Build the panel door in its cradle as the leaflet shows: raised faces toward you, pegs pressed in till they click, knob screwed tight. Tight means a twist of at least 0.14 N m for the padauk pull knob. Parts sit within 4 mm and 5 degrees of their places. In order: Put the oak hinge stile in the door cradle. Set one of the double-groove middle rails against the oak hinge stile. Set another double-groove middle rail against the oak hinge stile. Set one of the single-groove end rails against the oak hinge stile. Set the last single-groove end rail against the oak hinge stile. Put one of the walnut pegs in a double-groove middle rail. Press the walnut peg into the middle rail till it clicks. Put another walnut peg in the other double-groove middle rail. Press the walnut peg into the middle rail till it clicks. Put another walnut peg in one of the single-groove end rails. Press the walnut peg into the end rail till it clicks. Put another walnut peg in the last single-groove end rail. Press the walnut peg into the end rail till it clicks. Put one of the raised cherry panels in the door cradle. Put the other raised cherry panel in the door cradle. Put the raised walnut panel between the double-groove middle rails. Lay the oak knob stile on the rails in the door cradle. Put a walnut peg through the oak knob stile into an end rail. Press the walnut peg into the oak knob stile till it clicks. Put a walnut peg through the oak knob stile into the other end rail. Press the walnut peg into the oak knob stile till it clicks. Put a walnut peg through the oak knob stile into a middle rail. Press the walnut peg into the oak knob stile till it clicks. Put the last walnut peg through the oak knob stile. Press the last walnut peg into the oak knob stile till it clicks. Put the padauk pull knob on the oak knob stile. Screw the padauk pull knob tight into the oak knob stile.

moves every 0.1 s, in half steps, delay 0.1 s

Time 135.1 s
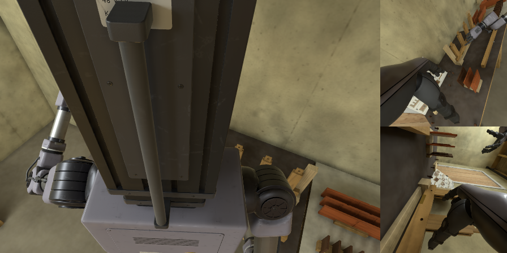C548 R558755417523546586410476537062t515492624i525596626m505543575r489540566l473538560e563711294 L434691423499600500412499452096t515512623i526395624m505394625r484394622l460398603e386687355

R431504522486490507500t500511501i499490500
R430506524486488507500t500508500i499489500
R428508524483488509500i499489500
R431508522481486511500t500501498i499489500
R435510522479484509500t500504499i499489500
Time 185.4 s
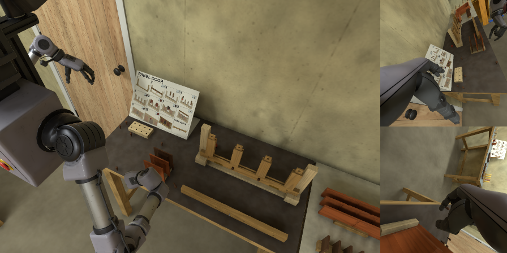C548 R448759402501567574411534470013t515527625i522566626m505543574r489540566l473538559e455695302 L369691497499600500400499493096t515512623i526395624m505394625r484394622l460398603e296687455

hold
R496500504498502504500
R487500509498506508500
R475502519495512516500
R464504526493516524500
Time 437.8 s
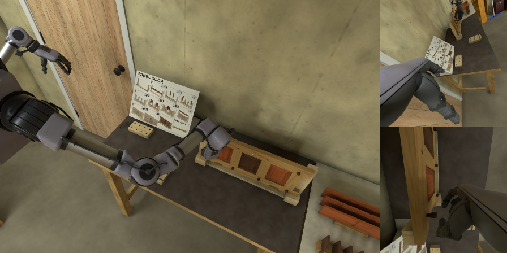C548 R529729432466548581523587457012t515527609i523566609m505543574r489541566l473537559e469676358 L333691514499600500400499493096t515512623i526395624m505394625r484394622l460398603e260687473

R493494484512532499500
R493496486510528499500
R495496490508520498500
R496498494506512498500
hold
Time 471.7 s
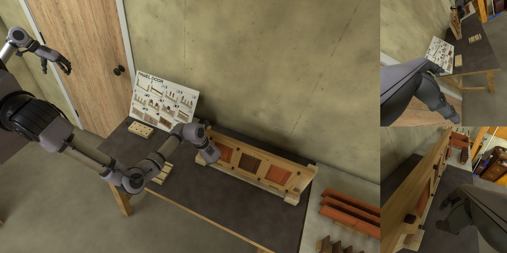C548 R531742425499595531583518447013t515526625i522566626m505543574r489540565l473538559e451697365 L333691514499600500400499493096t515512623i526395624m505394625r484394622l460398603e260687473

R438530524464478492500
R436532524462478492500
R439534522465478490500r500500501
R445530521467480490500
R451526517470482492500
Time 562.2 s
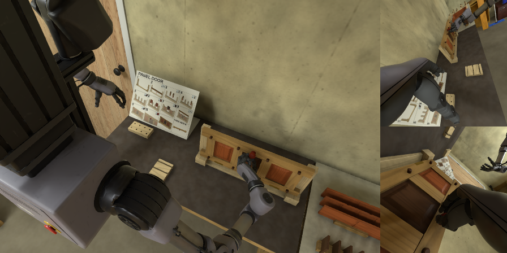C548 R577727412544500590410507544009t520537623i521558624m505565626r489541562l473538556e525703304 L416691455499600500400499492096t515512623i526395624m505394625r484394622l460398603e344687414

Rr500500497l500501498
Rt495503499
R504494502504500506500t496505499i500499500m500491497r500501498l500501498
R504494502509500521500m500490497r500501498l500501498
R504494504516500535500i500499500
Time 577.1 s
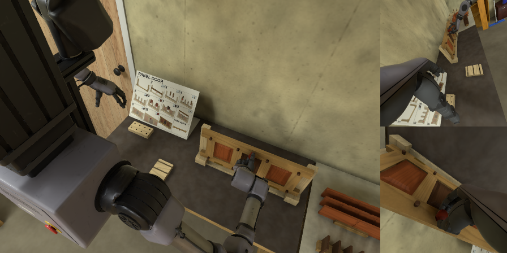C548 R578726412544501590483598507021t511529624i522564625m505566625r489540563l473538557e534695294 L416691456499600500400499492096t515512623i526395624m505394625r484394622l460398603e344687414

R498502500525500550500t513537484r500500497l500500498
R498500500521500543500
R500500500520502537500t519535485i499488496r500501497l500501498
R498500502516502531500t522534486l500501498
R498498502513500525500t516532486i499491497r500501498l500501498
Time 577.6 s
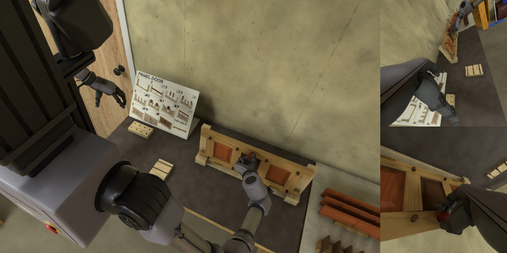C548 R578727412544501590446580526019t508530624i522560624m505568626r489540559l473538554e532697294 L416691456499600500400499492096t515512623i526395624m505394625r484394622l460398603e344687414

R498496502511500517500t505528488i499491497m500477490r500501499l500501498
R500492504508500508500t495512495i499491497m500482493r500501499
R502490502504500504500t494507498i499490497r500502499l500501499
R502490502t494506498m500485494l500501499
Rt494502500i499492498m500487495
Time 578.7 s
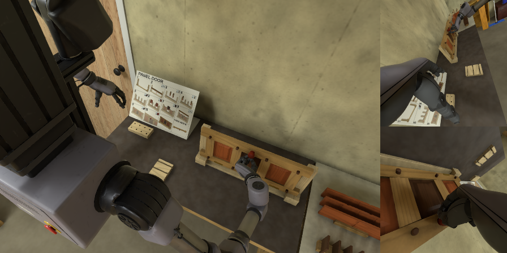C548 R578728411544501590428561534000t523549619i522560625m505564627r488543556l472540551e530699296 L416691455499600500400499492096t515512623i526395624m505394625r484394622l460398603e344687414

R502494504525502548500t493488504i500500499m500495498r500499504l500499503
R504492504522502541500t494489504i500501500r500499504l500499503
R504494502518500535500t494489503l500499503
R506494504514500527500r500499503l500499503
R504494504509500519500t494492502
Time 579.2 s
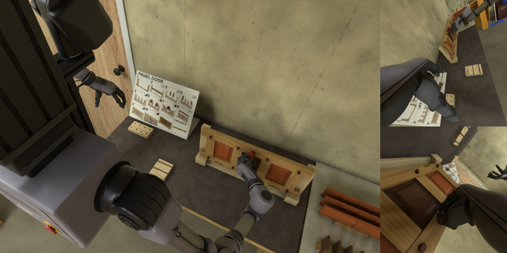C548 R577728411544501590412519543006t521542622i522560625m505565627r488541561l473538555e526702302 L416691455499600500400499492096t515512623i526395624m505394625r484394622l460398603e344687414

R504494504505500510500
R504494502504500506500t495500501i500498500m500494498
R504494502t495502500m500493498r500500498l500501498
Rr500500497
Rt495500500m500493498
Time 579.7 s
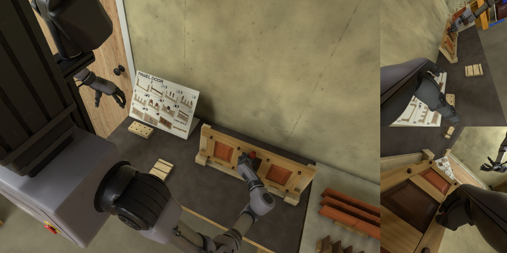C548 R577727412544500590410507544010t520537624i522559625m505565627r489541563l473538557e526703303 L416691455499600500400499492096t515512623i526395624m505394625r484394622l460398603e344687414

Rt495498500i500501500m500494498
R504494504504500506500r500500501
R504494504509500519500t495498500r500500502l500499501
R504494502516500533500t495498500i500501500l500499502
R502496502521500543500m500495498r500500502
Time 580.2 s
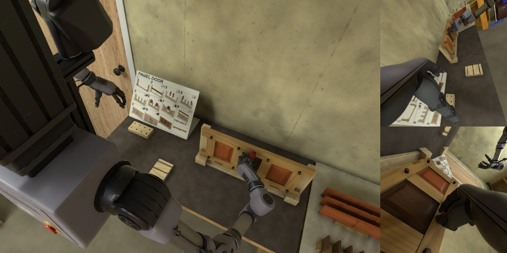C548 R577727412544501590410500544011t521536624i522560625m505565627r489540561l473539555e525703305 L416691455499600500400499492096t515512623i526395624m505394625r484394622l460398603e344687414

R502496504523500547500
R502496504521500545500t495504499i500499500m500494498
R504494504520500537500t496510498i500496499m500492497r500501498l500501498
R504496504516500533500t496514496i500495498m500490496r500500497
R502496504512500527500i500496499m500491497r500500497l500500498
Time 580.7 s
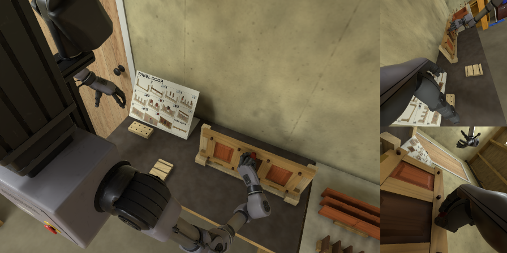C548 R577727412544500590420454539016t520532625i522559625m505566627r489541562l473538556e521706313 L416691455499600500400499492096t515512623i526395624m505394625r484394622l460398603e344687414

R504496504511500521500t498513496i500498499r500500497l500500498
R504494504509500515500t499512497i500499500m500491497l500501498
R504494504506500508500t500511497m500491497r500501497l500501498
R504494504502500504500l500501498
Rr500501498l500501498
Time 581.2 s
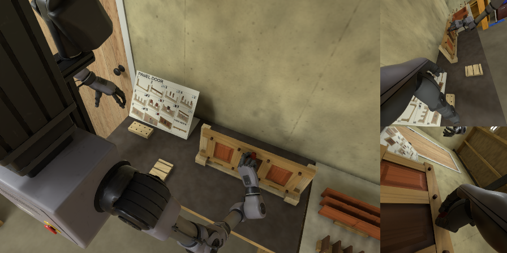C548 R577727412544500590428440535017t518531625i521559625m505566627r488541558l472539553e519707315 L416691455499600500400499492096t515512623i526395624m505394625r484394622l460398603e344687414

Rt501510497i500500499m500492497r500501499
Ri500501500r500501500
Rr500500501l500500501
R504496502504500508500t502515496i500498500m500491497
R504496502511500521500t502521493i499494498m500489496
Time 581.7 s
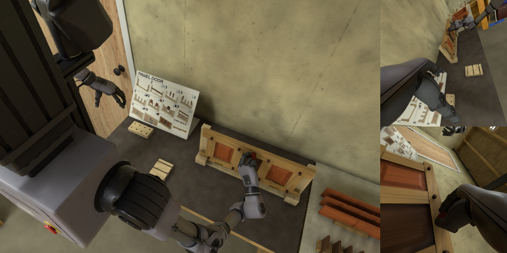C548 R577727412544500590429439535018t519530625i522560625m505566627r488542557l472540552e519707315 L416691455499600500400499492096t515512623i526395624m505394625r484394622l460398603e344687414

R504498502516500533500t502522493m500488496r500500499l500500499
R504496502521500543500t501520494
R502496502523500547500t499515495i500497499r500501499
R502498502521500545500t499514496i500498500
R504500500518500539500t494508497m500490496
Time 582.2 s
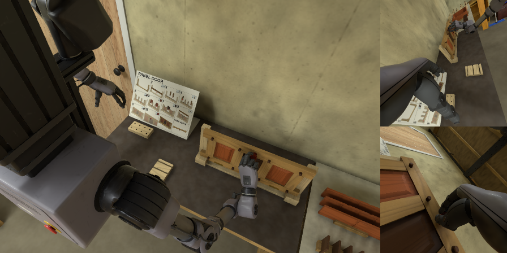C548 R577727413544500590456413522007t522538623i521555623m505564626r488543556l472540551e516708320 L416691456499600500400499492096t515512623i526395624m505394625r484394622l460398603e344687414

R504500498514500533500t494504499i500501501m500492497
R506500498510500527500t494502499i500502500m500493497
R506500496509500521500t496501500i500503501m500494498r500499501l500500501
R506502496507502516500t496501500m500494498r500499502l500499502
R506502496503502510500t497501500i500502501m500495498r500498503l500499503
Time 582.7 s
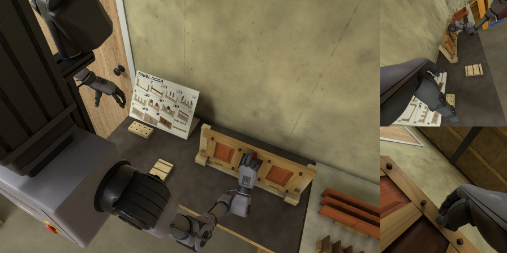C548 R577726413544500590480402509011t519535624i521558625m505565627r488542557l472540552e511710323 L416691456499600500400499492096t515512623i526395624m505394625r484394622l460398603e344687414

R506502496500500506500t497500500i500502500r500499504l500499503
Rm500495498r500499504l500499503
hold
Rr500499502l500499502
Rt497504499i500499500m500494498
R506504498502500506500t498506498i500498500r500500499l500500499
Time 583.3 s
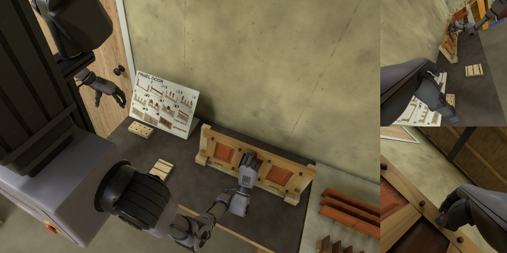C548 R577726413544500590483402508014t519534624i522560625m505565627r489541562l473538556e510710322 L416691456499600500400499492096t515512623i526395624m505394625r484394622l460398603e344687414

R504504498509500521500m500493498r500501498
R504504496516500535500l500500498
R504504496519500545500r500501498l500501498
R504504498521500547500
R502504498519500545500t499506499
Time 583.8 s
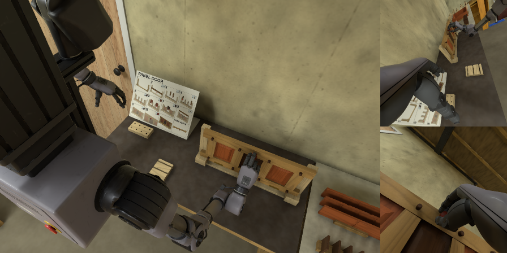C548 R577726412544500590505400497014t519533624i521558625m505567627r488541560l473538555e507711323 L416691456499600500400499492096t515512623i526395624m505394625r484394622l460398603e344687414

R502506498516500541500t499505499
R502508496514500535500i500501500
R502508496512500529500t499504499m500492497l500500501
R500510496509500523500t498503499i500501500r500499501
R500510498505500518500t498503499r500499502l500499502
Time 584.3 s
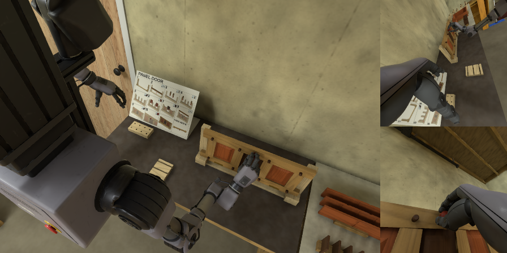C548 R577725413544499590538410480015t519533625i522560625m505568628r488542559l473539554e501713322 L416691456499600500400499492096t515512623i526395624m505394625r484394622l460398603e344687414

R500508498501500512500
Rt500507498i500498499m500490497
Rt501510497i500497499m500490497r500501499l500500499
R500510496498500502500t502512496m500489496r500500497l500500498
Rt502513496i500496499m500488496r500501497
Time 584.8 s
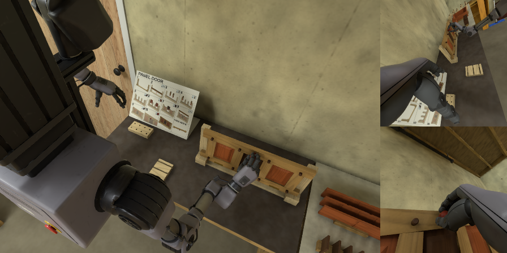C548 R577725413544499590546414477016t518533624i522560625m505568627r488541561l473538555e499713321 L416691456499600500400499492096t515512623i526395624m505394625r484394622l460398603e344687414

Rt502514496i499495499m500487496r500501497l500501498
R500508498501500510500t501514495m500486495r500501498l500501498
R500508498510500527500r500501498
R500510496517500543500t501512497i500497499m500487496l500501498
R500512494521500553500t499507498m500488496
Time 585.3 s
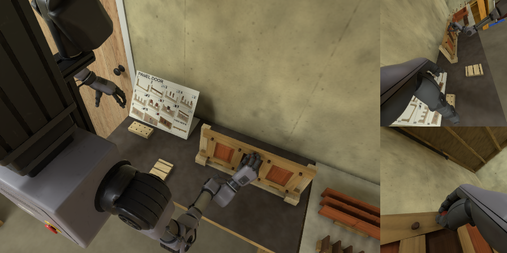C548 R578724413544499590556422471010t521537623i521557625m505567627r488543557l472539552e498714320 L416691456499600500400499492096t515512623i526395624m505394625r484394622l460398603e344687414

R500514494521500553500
R500516496519498549500t499504498i500502500m500489496
R498518496515498543500t495501500m500490497
R498518494510498533500t495500500m500491497r500499501l500500501
R498514496507500524500t494503499m500491497r500499502l500499502
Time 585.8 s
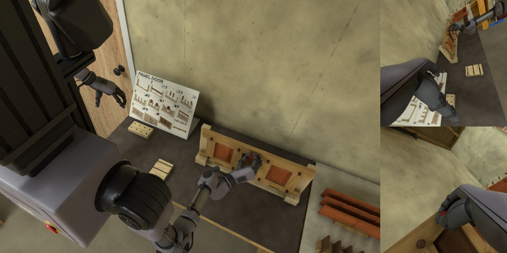C548 R578724413544499590581458459012t522536624i521558624m505566627r488543556l472540551e495714315 L416691456499600500400499492096t515512623i526395624m505394625r484394622l460398603e344687414

R498514496503500516500t495506498i500498500r500500501l500500501
R498514496502500508500i500499500
Rt497508498i500498500m500490496r500501499
Rt497507498i500499500l500500499
Rm500491497r500500499
Rt497506499
R498516494500500508500t497504499i500501500m500492497l500500501
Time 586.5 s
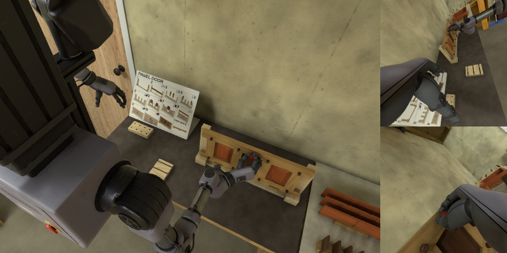C548 R578724413544499590585468458012t520535624i521558625m505566627r488543557l472540551e496714313 L416691456499600500400499492096t515512623i526395624m505394625r484394622l460398603e344687414

R498516494507500520500r500499501
R498516494512500535500t497503499m500493497r500499503l500499502
R498514496517498545500t497502499l500499502
R498514496521498549500t497504499r500499503l500499502
R498512496519498547500t499508498i500497499m500491497
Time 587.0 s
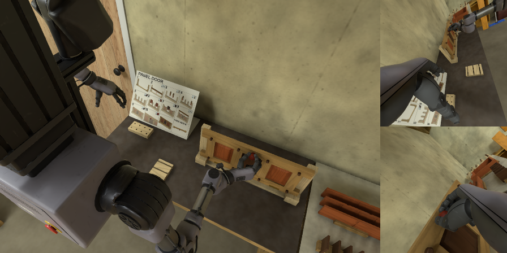C548 R578724412544499590589492456016t520533624i522560625m505568627r488542559l473539553e500714309 L416691456499600500400499493096t515512623i526395624m505394625r484394622l460398603e344687414

R496512498515500543500t501513497i500496499m500489497r500500499l500500499
R496514498514500537500t502514496i500495499m500488496r500501498l500501498
R496516498512498529500t502513496m500487496r500501497
R494516496509498525500t500507497i500498499m500488496l500501498
R492516496505500518500t499504499i500501500m500489497r500501498
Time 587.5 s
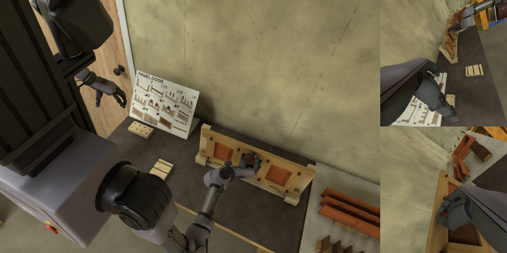C548 R579724412544499590586530458011t520537624i521558625m505568627r488542558l472539552e508711305 L417691456499600500400499493096t515512623i526395624m505394625r484394622l460398603e344687414

R492518498503500514500t498502499m500490497r500501500
Rt498503499r500500501l500500501
R494516498
Ri500498500l500499502
Rt498506498i500497499
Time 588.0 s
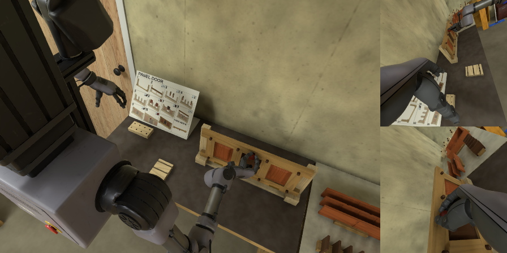C548 R579724412544500590583539460014t521535624i522560625m505568628r488542558l472540552e510710304 L416691456499600500400499492096t515512623i526395624m505394625r484394622l460398603e344687414

hold
R498502500500500500500l500500499
hold
hold
hold
R500500500
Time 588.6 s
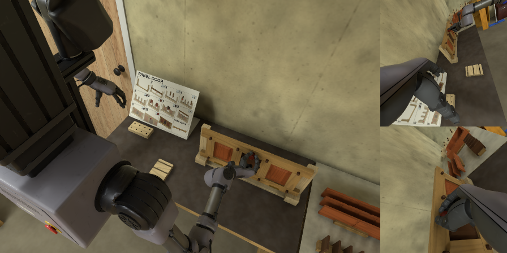C548 R579724413544499590583539460014t520535624i522559625m505567628r488542558l473539552e510710304 L416691456499600500400499492096t515512623i526395624m505394625r484394622l460398603e344687414

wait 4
R498502500t499503499i500499500m500495498
Rt500501500i500499500m500499500
Rt500499500i500501500m500501500
hold
Rt500499500i500501500m500501500
Rt500498500i500501500
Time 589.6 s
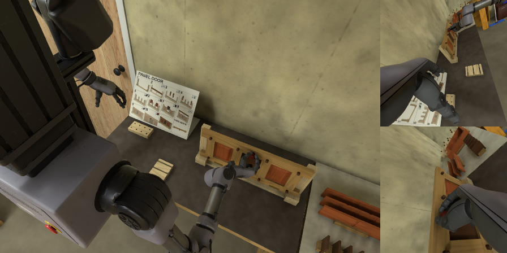C548 R579724413544500590583539460016t520534624i522560625m505570628r488542558l473539552e510710304 L416691456499600500400499492096t515512623i526395624m505394625r484394622l460398603e344687414

Rt500495500i500504500m500504499
Rt497491501i501511500m500505498r500499504l500499503
Rt496489501i501515500m500506497r500499505l500499505
Rt496491500i501511500m500502498r500498506
Ri500504500m500500499r500499504l500499504
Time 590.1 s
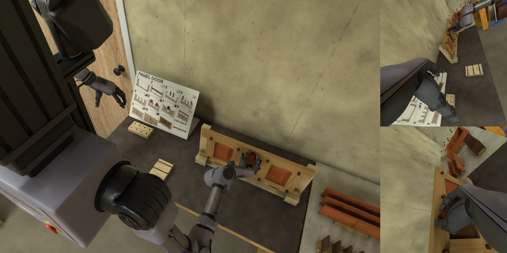C548 R578724413544500590583539460032t518525625i523571625m505575626r488541561l473538555e510710304 L416691456499600500400499492096t515512623i526395624m505394625r484394622l460398603e344687414

Ri500499500m500498500r500499503
R500504498496500492500t499499500l500500502
R496510496487500475500r500500501
R494514496479500457500l500500501
R496510498469500440500
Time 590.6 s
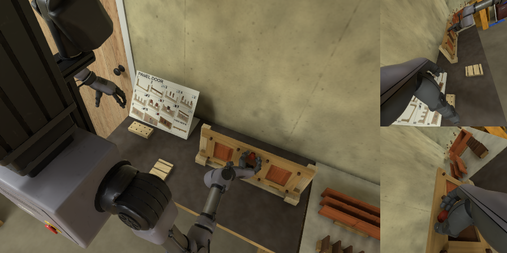C548 R578725412544500590586530458039t516520624i523574625m505574625r489540566l473538559e508711305 L416691456499600500400499492096t515512623i526395624m505394625r484394622l460398603e344687414

R498502500466502432500
R500500500466502428500
R498500500468500428500
R498500502468500432500
R498500502464502426500
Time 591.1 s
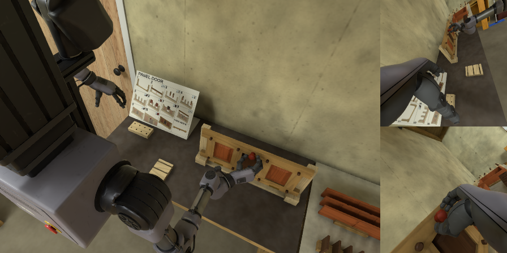C548 R578726412544501590584463460039t515520624i523574625m505574625r489540566l473537560e496714312 L416691456499600500400499492096t515512623i526395624m505394625r484394622l460398603e344687414

R500498502463502420500
R498500502461500414500
R498500502458498405500
R500500502456498403500
R502500500454498399500
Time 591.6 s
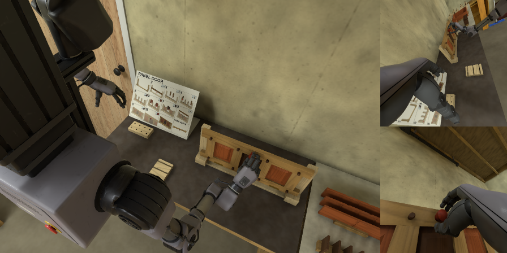C548 R577726412545501589521403491039t515520624i523574625m505574625r489540566l473537560e505712323 L416691456499600500400499492096t515512623i526395624m505394625r484394622l460398603e344687414

R502500498454498401500
R502500498454498403500
R502500496454498401500
R504500496452498401500
R504500496452498401500
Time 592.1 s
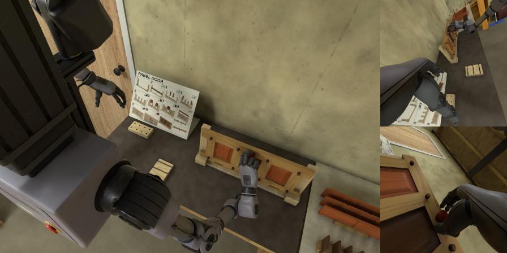C548 R577727412545500589435432533039t515520624i523574625m505574625r489540566l473537560e519707315 L416691456499600500400499492096t515512623i526395624m505394625r484394622l460398603e344687414

R502500498454498401500
R502498498452498399500
R502498496452498401500
R502498496452498401500
R502496498452498401500
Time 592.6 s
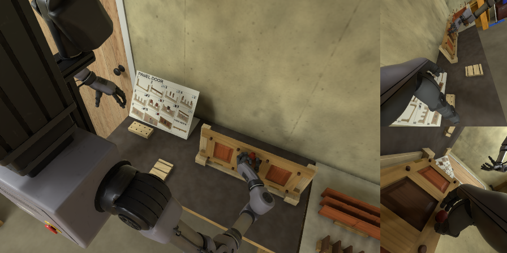C548 R578727412545500589412518544039t515520624i523574625m505574625r489540566l473537560e526702302 L416691456499600500400499492096t515512623i526395624m505394625r484394622l460398603e344687414

R502496498453498407500
R500498500461498420500
R500498500462498426500
R500498500464498432500
R502498498466498434500t500501500m500499500
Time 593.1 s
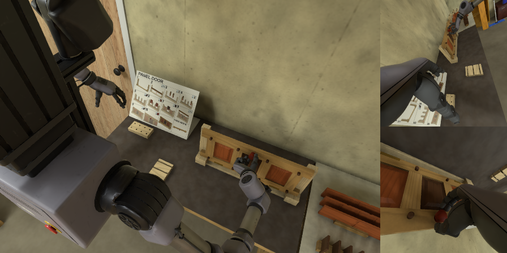C548 R578727412544500590460589520039t515520624i523574625m505574625r489540566l473537560e533696294 L416691456499600500400499492096t515512623i526395624m505394625r484394622l460398603e344687414

R504500498475500448500t500504500i500496500m500496500
R504500500484500467500t500508500i499493500m500492500
R502500500491500483500t500510500i499490500m500490500
Rt500505500i500495500m500495500
Rt501510497i500496499m500495498r500500499l500500499
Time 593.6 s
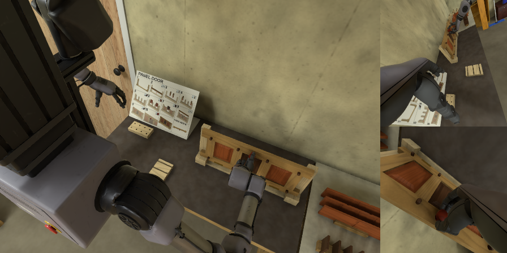C548 R578726412544500590500600500025t515527625i522566625m505567626r489540566l473537560e534695294 L416691456499600500400499492096t515512623i526395624m505394625r484394622l460398603e344687414

Rt502522492i499492497m500490495r500500497l500500497
R500500500500500502500t503531487i499487495m500486493
R498502500505500512500t503529489r500500497
R498502500512500527500t502524492i499489497m500487495r500500497l500500498
R498504500520500541500t503527490i499487497m500485495l500500498
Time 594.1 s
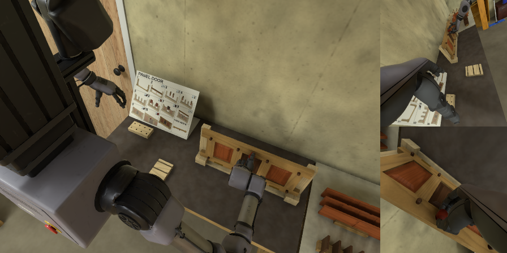C548 R578726412544500590494600503021t514529624i522565624m505566625r489540562l473537557e534695294 L416691456499600500400499492096t515512623i526395624m505394625r484394622l460398603e344687414

R498504500525500554500t506531487i499486496m500484493r500500497l500500498
R498502498525500554500t509535484i499486495m500482492r500501497l500500498
R498502500523500547500t512535485l500501498
R498502502522500541500t515535485m500480491r500501498l500501498
R498500502520500535500t515534485i499489496r500501498l500501498
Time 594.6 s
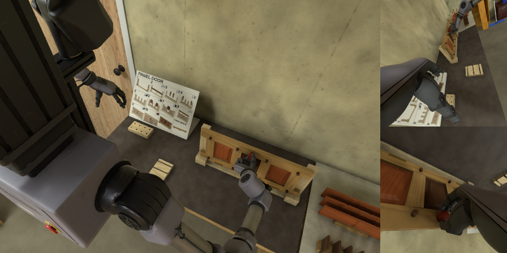C548 R578727412544501590455587521019t508530623i522562624m505568625r488541558l473538554e533696294 L416691456499600500400499492096t515512623i526395624m505394625r484394622l460398603e344687414

R498498502516500529500
R498498502513500523500t511535484i499489497m500476490r500501499l500501499
R498494504509500515500t500523489i499491497m500473488r500501499l500501499
R500490504506502508500t496515493i499489497m500480492
R502488502504502504500t495511496i499488496m500483493l500501499
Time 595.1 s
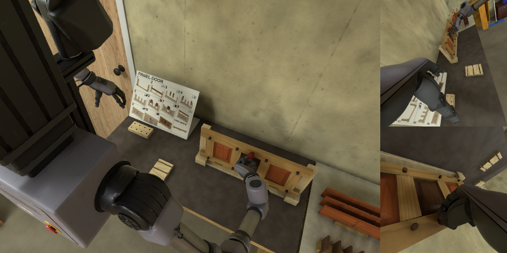C548 R578728412544501590436570531000t523551617i521558624m505563625r488543556l472539551e531698296 L416691456499600500400499492096t515512623i526395624m505394625r484394622l460398603e344687414

Rt495508497i499490497m500485494
Rt495503499i499492497m500486495
Rt494497501i500495498m500489496
Rt493493503i500497499m500492497
R502494500507500512500t493490504i500499500m500494498
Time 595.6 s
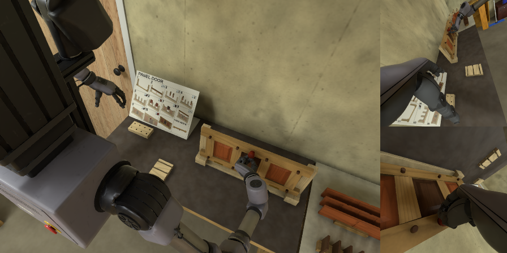C548 R578727412544500590435569532000t523550618i522559624m505562626r488543556l472540551e531698295 L416691456499600500400499492096t515512623i526395624m505394625r484394622l460398603e344687414

R502494500514500529500t493489504i500499500m500495498r500500501l500500501
R502496502520500541500t493488504i500500501m500495498r500499502l500499502
R502496502523500547500t493488504m500495498r500499503l500499503
R502494502523500545500t494489504i500501500m500495498r500499504l500499503
R502494502522500539500t495490503m500495498r500499504l500499503
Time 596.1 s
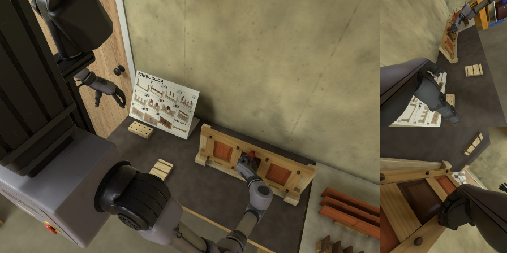C548 R578728412544501590417539540003t520544621i522559625m505564627r488542558l472539553e528700298 L416691455499600500400499492096t515512623i526395624m505394625r484394622l460398603e344687414

R504494502518500533500t495491503r500499504l500499503
R504494502513502525500
R504494504509502517500t495495502l500500502
R504494504505500510500t495497501i500499500m500494498l500500501
hold
